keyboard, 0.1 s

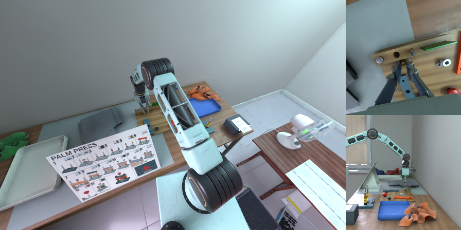R -213 685 600, 0 100 0, 93 0 37, 16. Base. Camera 736, 0 78 63, 100 0 0

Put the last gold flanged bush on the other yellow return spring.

> r20 x16
